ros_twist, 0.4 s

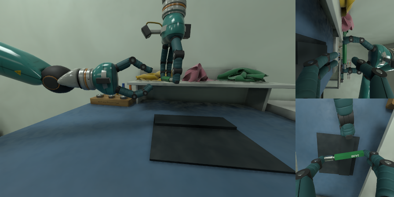R 488 99 1008, 0 0 -100, 89 45 0, 98, tips 0 -57 147, 12 51 148, -12 64 147. L 466 164 1000, 55 -83 0, -3 -2 100, 33, tips 0 26 146, 12 -25 146, -12 -25 147. Base. Head 24 14. Camera 188 38 1016, 88 40 -25, 41 -91 0

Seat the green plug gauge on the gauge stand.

right_twist: {linear: {x: 0.000, y: 0.001, z: 0.000}, angular: {x: 0.00, y: 0.00, z: 0.00}}
right_gripper: {position: 0.083}
right_thumb: {thumb_x: 0.000, thumb_y: 0.000, thumb_z: 0.000}
right_index: {index_x: 0.000, index_y: 0.000, index_z: 0.000}
right_middle: {middle_x: 0.000, middle_y: 0.000, middle_z: 0.000}
left_twist: {linear: {x: 0.040, y: -0.058, z: -0.003}, angular: {x: -0.05, y: 0.07, z: -0.05}}
left_gripper: {position: 0.033}
left_thumb: {thumb_x: 0.000, thumb_y: 0.000, thumb_z: 0.000}
left_index: {index_x: 0.000, index_y: 0.000, index_z: 0.000}
left_middle: {middle_x: 0.000, middle_y: 0.000, middle_z: 0.000}
cmd_vel: {linear: {x: 0.000, y: 0.000}, angular: {z: 0.000}}
head: {pan: 0.00, tilt: 0.00}
